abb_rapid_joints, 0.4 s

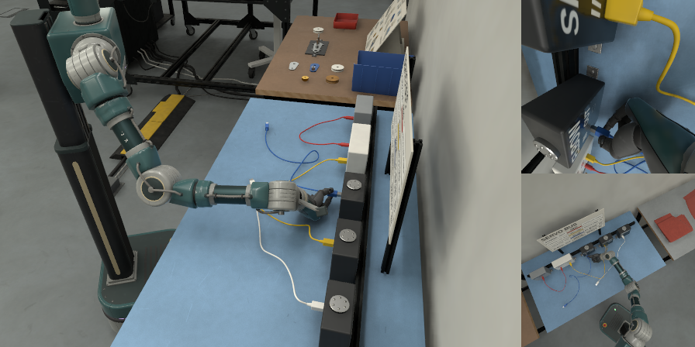R joints 22 35 7 64 71 -66 111, 648 -385 46, 78 62 -5, 2 -11 -99, 1, tips 17 35 124, 16 59 126, 6 44 63, -10 43 56, -22 41 51. Torso joints 707. Base. Camera 304 -1222 845, 13 77 -63, 98 -20 -3
MoveAbsJ [22.2,34.7,7.3,64.4,71.0,-65.7,110.7], vmax, fine, tool0;
g_MoveTo 1.5;
Set_thumb [17.1,35.0,124.4];
Set_index [15.7,58.6,125.7];
Set_middle [6.5,44.4,63.0];
Set_ring [-10.0,43.2,55.9];
Set_little [-22.2,41.3,51.4];
Set_torso [706.6];
Set_base [0.0,0.0,0.0];

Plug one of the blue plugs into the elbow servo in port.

MoveAbsJ [23.9,34.6,6.8,62.4,70.9,-65.8,110.0], vmax, fine, tool0;
g_MoveTo 0.0;
Set_thumb [16.1,41.0,122.4];
Set_index [16.8,49.9,122.8];
Set_middle [6.4,44.5,63.3];
Set_ring [-10.0,43.2,56.9];
Set_little [-21.9,41.3,51.7];
Set_base [0.0,-0.1,0.0];
